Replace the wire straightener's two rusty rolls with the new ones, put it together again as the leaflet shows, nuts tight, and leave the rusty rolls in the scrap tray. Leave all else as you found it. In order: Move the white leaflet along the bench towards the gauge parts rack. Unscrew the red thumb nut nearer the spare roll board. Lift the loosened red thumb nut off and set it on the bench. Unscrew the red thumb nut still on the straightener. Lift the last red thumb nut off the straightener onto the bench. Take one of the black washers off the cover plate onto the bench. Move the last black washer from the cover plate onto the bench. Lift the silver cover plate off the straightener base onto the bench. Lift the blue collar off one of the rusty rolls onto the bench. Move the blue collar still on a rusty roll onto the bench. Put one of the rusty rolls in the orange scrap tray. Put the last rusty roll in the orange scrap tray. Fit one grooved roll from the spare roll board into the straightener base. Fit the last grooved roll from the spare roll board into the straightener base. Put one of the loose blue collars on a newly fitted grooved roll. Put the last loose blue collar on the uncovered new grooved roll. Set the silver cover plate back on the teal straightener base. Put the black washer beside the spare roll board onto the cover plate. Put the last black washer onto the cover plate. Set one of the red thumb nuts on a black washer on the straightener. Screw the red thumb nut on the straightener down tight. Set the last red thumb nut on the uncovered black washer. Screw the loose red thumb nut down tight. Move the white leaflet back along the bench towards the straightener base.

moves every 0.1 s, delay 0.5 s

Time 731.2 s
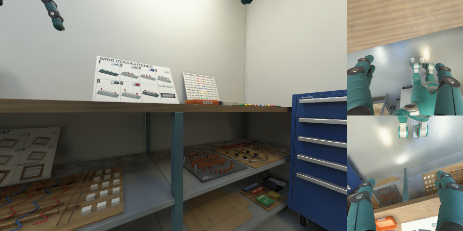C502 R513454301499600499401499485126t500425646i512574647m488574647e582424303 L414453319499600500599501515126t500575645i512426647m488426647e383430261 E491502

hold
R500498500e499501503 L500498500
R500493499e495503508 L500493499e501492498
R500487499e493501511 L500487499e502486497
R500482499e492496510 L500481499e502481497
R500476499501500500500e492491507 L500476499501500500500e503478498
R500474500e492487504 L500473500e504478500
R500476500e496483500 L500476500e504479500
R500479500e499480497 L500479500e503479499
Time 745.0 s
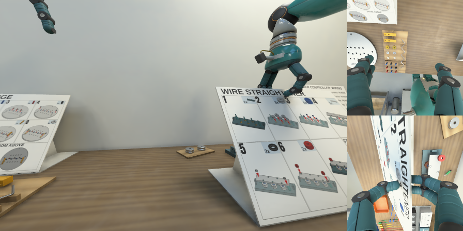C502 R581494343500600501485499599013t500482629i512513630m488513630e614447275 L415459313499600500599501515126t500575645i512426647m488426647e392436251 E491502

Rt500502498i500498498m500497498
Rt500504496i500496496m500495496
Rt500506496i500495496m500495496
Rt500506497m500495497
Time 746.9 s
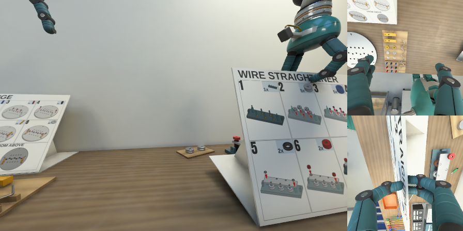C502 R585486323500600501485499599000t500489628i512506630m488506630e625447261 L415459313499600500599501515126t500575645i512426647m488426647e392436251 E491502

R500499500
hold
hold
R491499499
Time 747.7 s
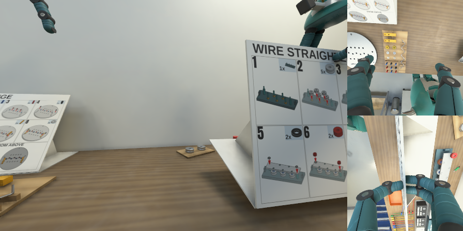C502 R585479317500600501485499599000t500489629i512505630m488505631e625445258 L415459313499600500599501515126t500575645i512426647m488426647e392435251 E491502

R454499492500501501500
R454500492e480486515
R454499493e478485515
R455499493e476486516
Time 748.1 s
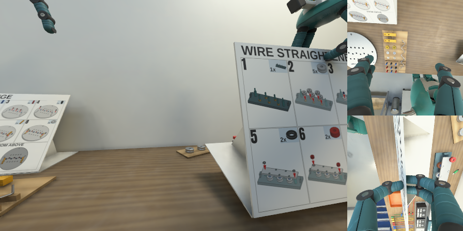C502 R575479315500600501484499599000t500489629i512505631m488505631e622443263 L415459313499600500599501515126t500575645i512426647m488426647e392435251 E491502

R455500493e474487516
R454499493
R454499492
R455498492
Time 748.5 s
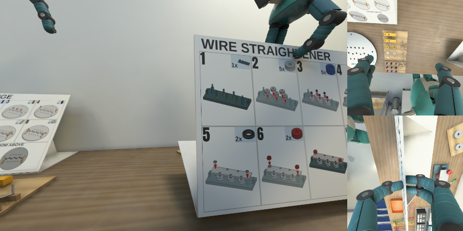C502 R555479312500600501485499599000t500489629i512505630m488505631e613437270 L415459313499600500599501515126t500575645i512426647m488426647e392435251 E491502

R455499493e466488512
R455499493
R455499493
R454498492
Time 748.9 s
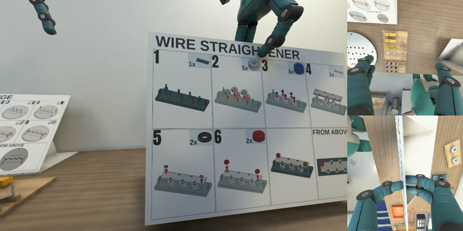C502 R533479308500600500485500599000t500489629i512505630m488505631e600432277 L415459313499600500599501515126t500575645i512426647m488426647e392436251 E491502

R454499492
R455499493e459492504
R455499493
R456499493
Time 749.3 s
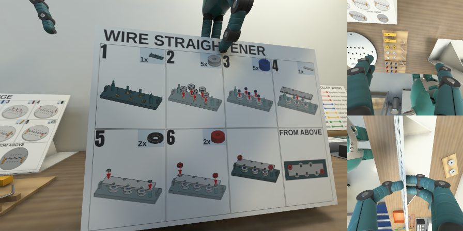C502 R516479306500600500486500599000t500489629i512505630m488505631e585427283 L415459313499600500599501515126t500575645i512426647m488426647e392435251 E491502

R460501493501499501500
R472504495
R484507497
R493511499
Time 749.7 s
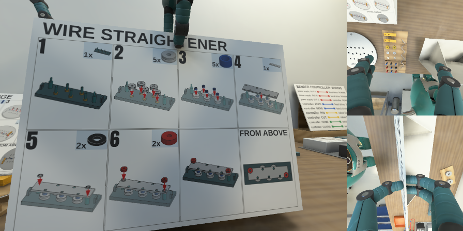C502 R496479302500600500486500599000t500489629i512505630m488505631e567425285 L415459313499600500599501515126t500575645i512426647m488426647e392435251 E491502

R498512501
R499511509e496502502
R498509517e494505504
R496508525e491509507
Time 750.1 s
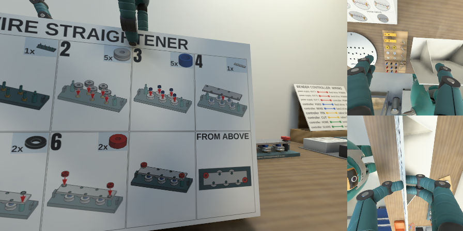C502 R481480300499600501485499599000t500489629i512505630m488505631e555426286 L415459313499600500599501515126t500575645i512426647m488426647e392435251 E491502

R496510531
R495511532
R496512530
R496512525m500493496
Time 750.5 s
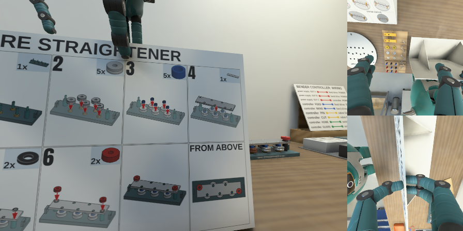C502 R480485302499600501485499599000t500489629i512505630m488505631e553428287 L415459313499600500599501515126t500575645i512426647m488426647e392435251 E491502

R497512522
R498510517
R498508512
R499505507
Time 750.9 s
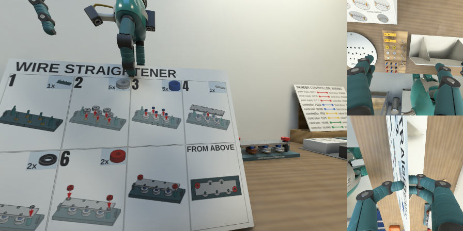C502 R478490317499600500485500599001t500489629i512507631m488507631e549434291 L415460313499600500599501515126t500575645i512426647m488426647e392436251 E491502

Rt500505498i500491495m500491494
hold
hold
R500499500500500500500
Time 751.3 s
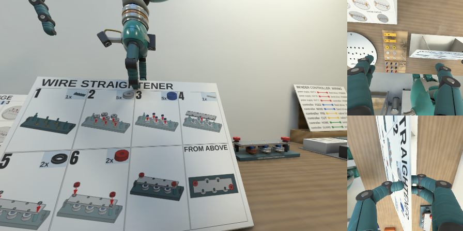C502 R476493324499600500485500599001t500489628i512508632m488507632e545439293 L415460313499600500599501515126t500575645i512426647m488426647e392436251 E491502

hold
hold
hold
R500499500
R500499500500500500500
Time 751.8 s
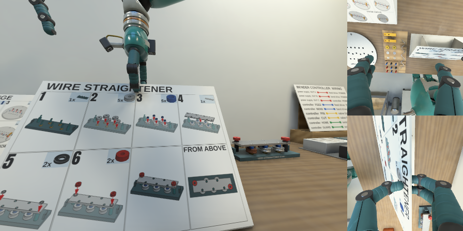C502 R476494326499600500485500599002t500489628i512508632m488507632e544439293 L415460313499600500599501515126t500575645i512426647m488426647e392436251 E491502

hold
hold
R500501499501500500500t500504499i500494496m500494496
R500502499t500501500i500498499m500498499
R500501499501500499500t500499500i500501500m500501500
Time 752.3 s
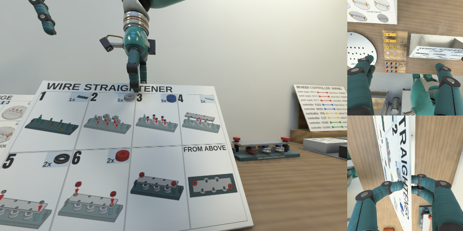C502 R476494325499600499485501599002t500488629i512507632m488507632e544439293 L415459313499600500599501515126t500575645i512426647m488426647e392436251 E491502

R500498499t500497500i500502500m500502500
R500486499t500496500i500503499m500503499
R500473499t500495500i500505499m500505499
R504463500t500488501i500516499m500516499
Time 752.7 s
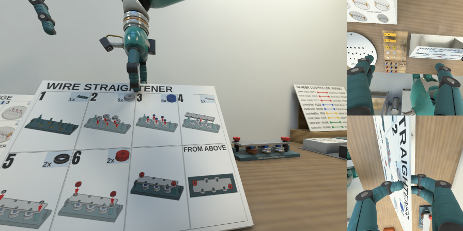C502 R476494325499600500485500599002t500488629i512508632m488508632e544439293 L415459313499600500599501515126t500575645i512426647m488426647e392436251 E491502

R510462501t500487501i500517499m500518499
R524471504t500492500i500512499m500512499e516487495
R539484507t500497500i500504500m500504500e534489498
R550493508e544494502
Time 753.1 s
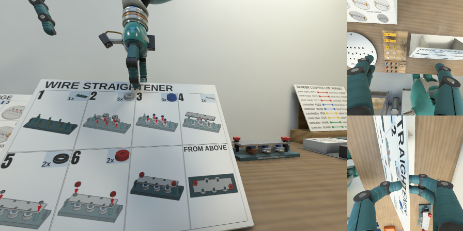C502 R476486325500600500485500599012t500483629i512513631m488513631e543437292 L415459313499600500599501515126t500575645i512426647m488426647e392436251 E491502

R554497508e547498502
R554500509e547500499
R554500509e544501497
R554501509e542503495
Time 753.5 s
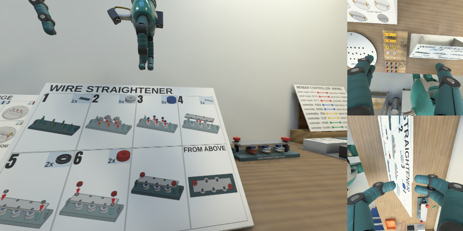C502 R489475327500600501485499599036t500473629i512526631m488526631e550432290 L415460313499600500599501515126t500575645i512426647m488426647e392436251 E491502

R554501509e540504493
R554500508e537503491
R553500508
R549500508
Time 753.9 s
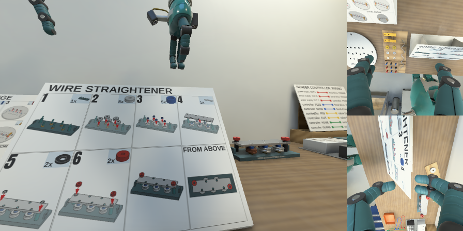C502 R509475331499600501485499599036t500473629i512526631m488526631e571432290 L415460313499600500599501515126t500575645i512426647m488426647e392436251 E491502

R542501507499500499500
R529500505
R517499503
R508499501
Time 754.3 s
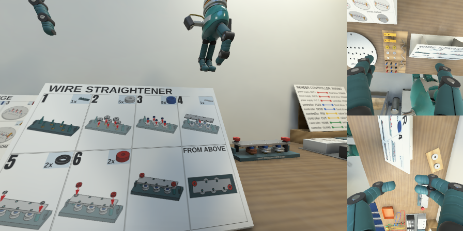C502 R533475334499600501485499599036t500473629i512526631m488526631e588434286 L415460313499600500599501515126t500575645i512426647m488426647e392436250 E491502

R502500500
hold
hold
hold
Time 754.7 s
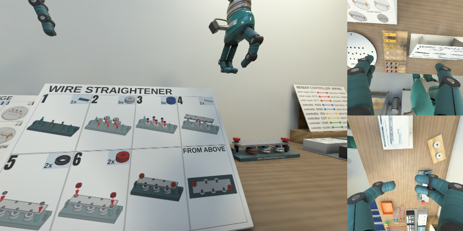C502 R546476337500600500485500599036t500473629i512526631m488526631e595437283 L415460313499600500599501515126t500575645i512426647m488426647e392436251 E491502

B500497501
B501492502
B501485504
B502479506
B503474507
B503471508
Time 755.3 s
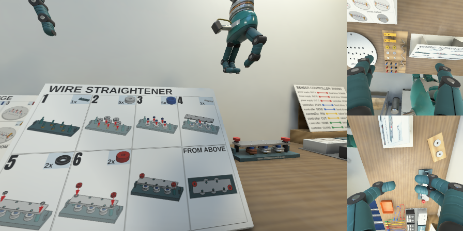C502 R547475337500600500485500599036t500473629i512526631m488526631e596437283 L415460313499600500599501515126t500575645i512426647m488426647e393436251 E491502

B503468509
B503466510
B503464510
B503464510
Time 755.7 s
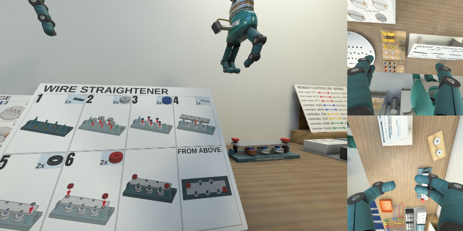C502 R547475337500600500485500599036t500473629i512526631m488526631e597437284 L415460313499600500599501515126t500575645i512426647m488426647e394436251 E491502

B504466509
B504469509
B503472508
B502476507
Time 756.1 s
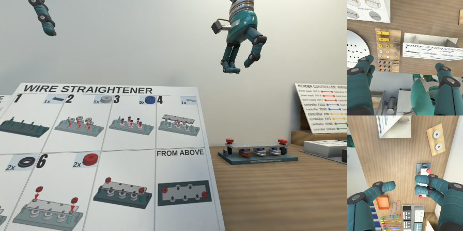C502 R547475337500600500485500599036t500473629i512526631m488526631e597437284 L415460313499600500599501515126t500575645i512426647m488426647e394436251 E491502

B501481505
B501487503
B501493502
hold
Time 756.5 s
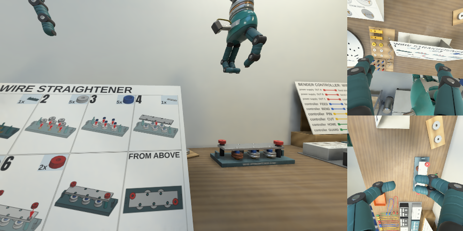C502 R547476337500600500485500599036t500473629i512526631m488526631e597437284 L415460313499600500599501515126t500575645i512426647m488426647e393436250 E491502

hold
hold
hold
hold
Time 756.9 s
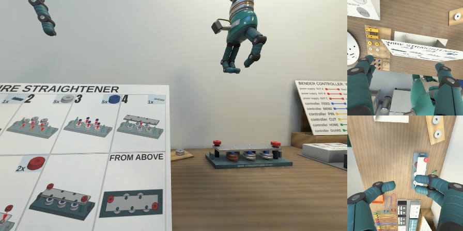C502 R547476337500600500485500599036t500473629i512526631m488526631e595437283 L415460313499600500599501515126t500575645i512426647m488426647e392436251 E491502

hold
hold
hold
E493500
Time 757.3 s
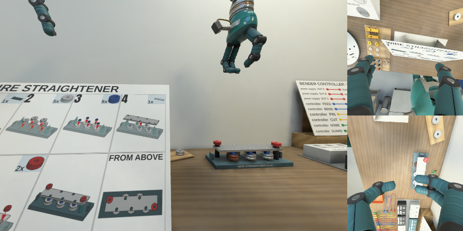C502 R547475337500600500485500599036t500473629i512526631m488526631e596437283 L415460313499600500599501515126t500575645i512426647m488426647e393436251 E491502

E471500
E439500
E410500
E396500
E403500
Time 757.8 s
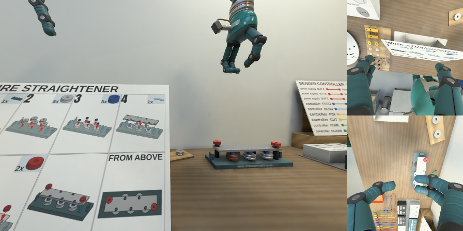C502 R546476337500600500485500599036t500473629i512526631m488526631e595437284 L415460312499600500599501516126t500575645i512426647m488426647e392436250 E491502

E430500
hold
hold
hold
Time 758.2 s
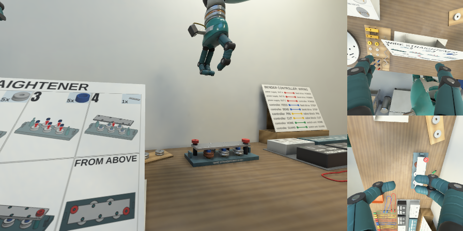C502 R511476346500600500455500589036t500473629i512526631m488526631e574437311 L393460282499600499589501546126t500575645i512426647m488426647e391436215 E473502

hold
hold
hold
R499501501500502500500
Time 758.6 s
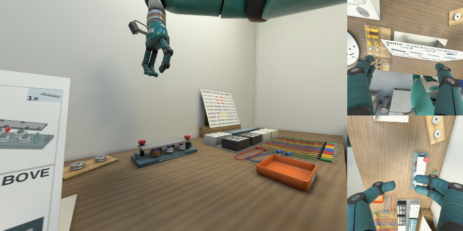C502 R483476345500600500435500576036t500473629i512526631m488526631e553437326 L384460256499600499576501565126t500575645i512426647m488426647e398436191 E459502

R497507504500511500500
R493515508500523500500
R488525514500537500500
R484532518501549500500e484507503
R483535519501554500500e482507502
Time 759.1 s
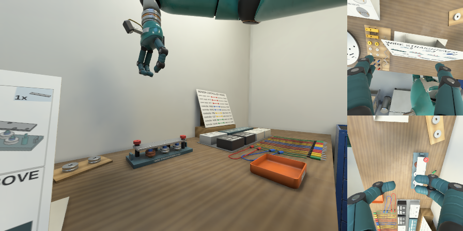C502 R482476345500600500435500576036t500473629i512526631m488526631e552437326 L384460254499600499575501566126t500575645i512426647m488426647e398436190 E459502

R483534519501555501500e482508502
R483534520501555501500e479510502
R483537520500555500500e477514502
R482535519501555501500
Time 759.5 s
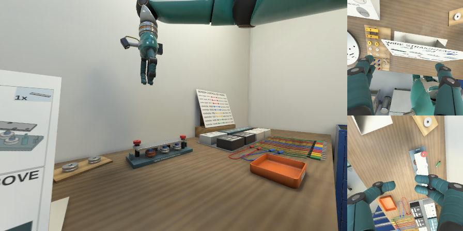C502 R476487352501600500491500600036t500473629i512526631m488526631e547439328 L384460255499600499575501566126t500575645i512426647m488426647e398436190 E459502

R483536519501555500500
R485537517501553500500
R488539514501548501500e481518501
R492540510501530501500
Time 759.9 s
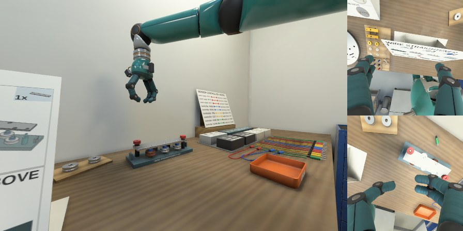C502 R469503360501600499567500574036t500473629i512526631m488526631e538444328 L384460255499600499575501566126t500575645i512426647m488426647e398436190 E459502

R494539506501511500500
R497532503
R499519501
R499508500
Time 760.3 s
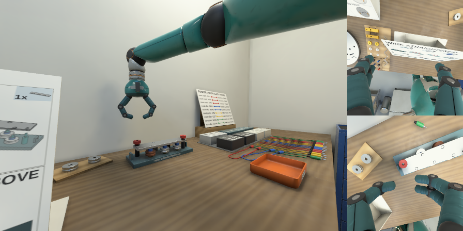C502 R463519367500600499600500510036t500473629i512526631m488526631e527453329 L384460254499600499575501566126t500575645i512426647m488426647e398436190 E459502

hold
R500500500
hold
hold
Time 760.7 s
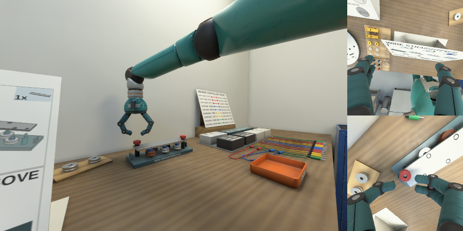C502 R462530368501600499600499506036t500473629i512526631m488526631e525459330 L384460254499600499575501566126t500575645i512426647m488426647e398436190 E459502

hold
R500505501500512500500
R501510501500523500500
R501516501500518500500
R500517500500508500500e498504500
R500513500
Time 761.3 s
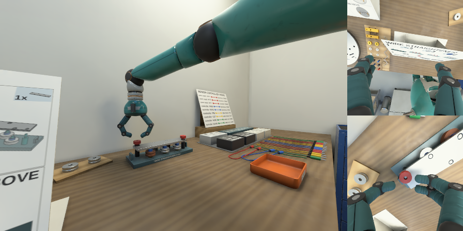C502 R462531368501600500600499506036t500473629i512526631m488526631e525460330 L384460254499600499575501566126t500575645i512426647m488426647e398436190 E459502

R500507500
hold
R500502500
hold
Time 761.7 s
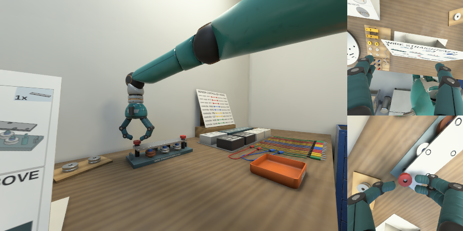C502 R462536369501600499599499483036t500473629i512526631m488526631e524462331 L384460255499600499575501566126t500575645i512426647m488426647e398436190 E459502

hold
Rt500507500i500495500m500495500
R500499500500499500500i500488500m500488500
hold
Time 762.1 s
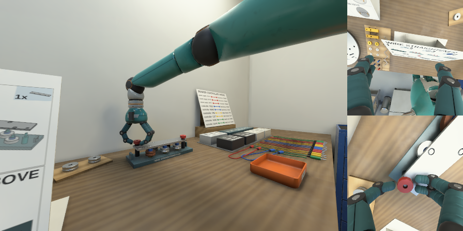C502 R462539368501600499598499482036t500473629i512526631m488526631e523462331 L384460254499600499575501566126t500575645i512426647m488426647e398436190 E459502

R500500500500499500500t500498500i500494500m500494500
R500500500500498501500t500500498i500498498m500499498
R500500500500497501500t500508495i500494496m500495496
R499500500500495500500t500514492i500489493m500490494
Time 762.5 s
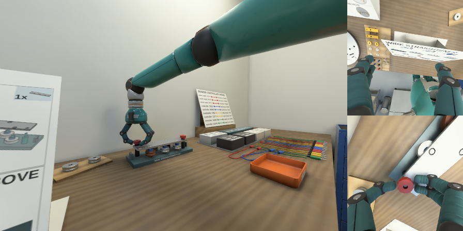C502 R462539368501600499599499483024t500478630i512519631m488519631e523462331 L384460254499600499575501566126t500575645i512426647m488426647e398436190 E459502

R499500500500492500500t500515492i500488493m500489494
R500499500500482500500t500515493i500486494m500487495
R500499501500470500500
R500499501500456500500t500513494m500489495
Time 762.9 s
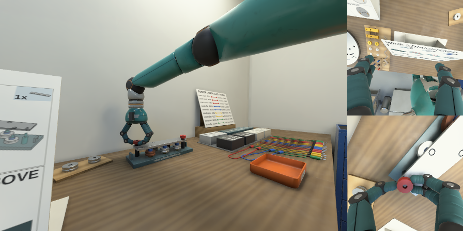C502 R462539368500600499599500486022t500478629i512517631m488517630e524462331 L384460255499600499575501566126t500575645i512426647m488426647e398436190 E459502

R500499501500446500500t500511495i500488495m500491496e501503501
R499500501499441500500t500512494i500487494m500490495
R499500500499439499500t500514493i500486493m500489495
R499500500500439500500m500489494e501504503
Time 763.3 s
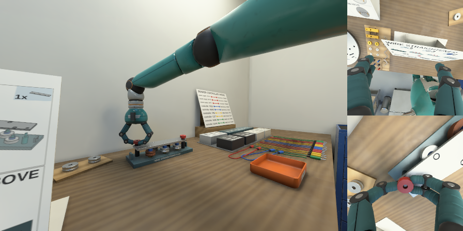C502 R462539368500600500599500513019t500480628i512517631m488515630e524463331 L384460254499600499575501566126t500575645i512426647m488426647e398436190 E459502

R499500500499439500500
R499500500499439500500t500513493
R498500500499439500500e501503501
R498500499500439500500
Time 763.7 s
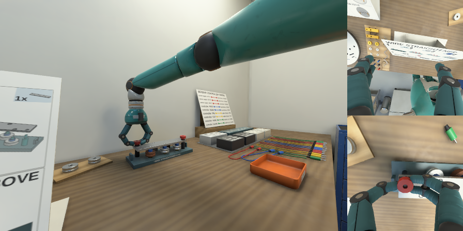C502 R462539369501600500557500582019t500480629i512517631m488515630e525466332 L384460254499600499575501566126t500575645i512426647m488426647e398436190 E459502

R498500499500439499500
R498499499499439499500e500504500
R499500498499439499500
R499500498499440500500
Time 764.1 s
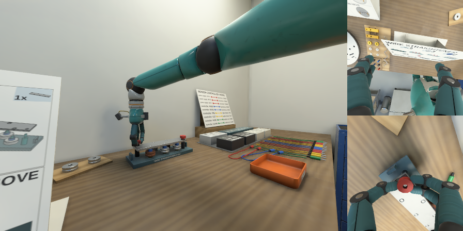C502 R462539369500600500460500592019t500480629i512517631m488515630e527467333 L384460255499600499575501566126t500575645i512426647m488426647e398436190 E459502

R499500498499440499500e500503500
R499500498499439499500
R500500498499439499500
R500500498499439500500i500487493m500490495e501502500
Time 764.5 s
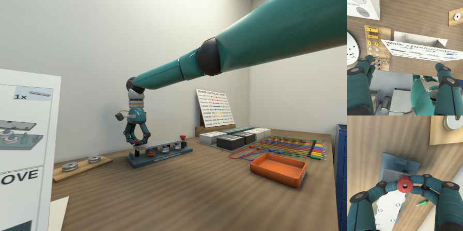C502 R462539369500600501403499526019t500480629i512517631m488515630e528469333 L384460254499600499575501566126t500575645i512426647m488426647e398436190 E459502

R500500498500439500500
R500500498500439499500
R501500499500439499500
R501500499499439499500e500501500
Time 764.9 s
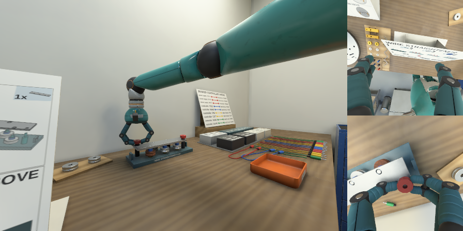C502 R462539369499600500413500450019t500480629i512517631m488515630e528471334 L384460254499600499575501566126t500575645i512426647m488426647e398436190 E459502

R501500499499440499500
R501500499500440500500
R501500500500444500500
R501500500500464500500
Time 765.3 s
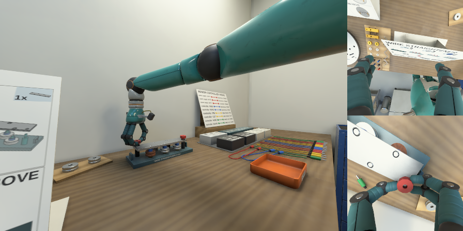C502 R462539369499600500485500401019t500480629i512517631m488515630e528473334 L384460254499600499575501566126t500575645i512426647m488426647e398436190 E459502

hold
R500500501500498500500t500511494i500488494m500491496
Rt500510495i500489494m500493497
Rt500509496i500489495
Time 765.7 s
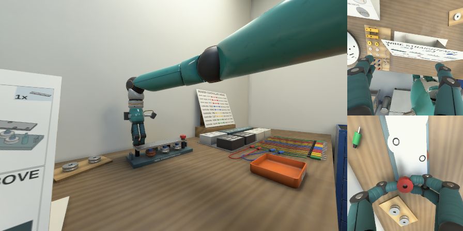C502 R462539368500600500571500430019t500480629i512517631m488515630e528474334 L384460254499600499575501566126t500575645i512426647m488426647e398436190 E459502

Rt500508497i500491496m500494498
R500500501500503500500t500503499i500497499m500498499e499496499
R500500501500508500500t500499500i500501500m500501500
R501500500500522500500t500498500i500502500m500502500
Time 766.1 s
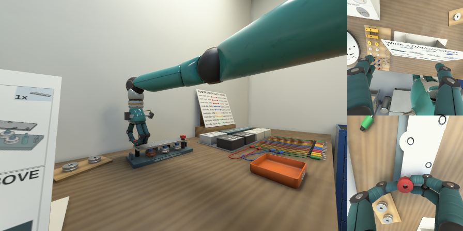C502 R462539369500600500575500434019t500480629i512517631m488515630e528474334 L384460254499600499575501566126t500575645i512426647m488426647e398436190 E459502

R501500500500537500500t500497499i500503499m500502499
R500500500500549500500t500496499i500504499m500503499
R500500500500556501500i500503500m500503500e500496500
R500500500501560500500t500499500i500503500m500503500
R500499500501561500500t500501500m500503500
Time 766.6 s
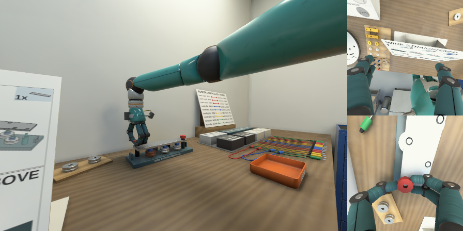C502 R462539369500600500568500427023t500478629i512518631m488517631e528473334 L384460254499600499575501566126t500575645i512426647m488426647e398436190 E459502

R499501499500560500500t500502501i500501500e500496498
R500500500500560501500
R500499500501560500500
R500500500501560500500e499495499
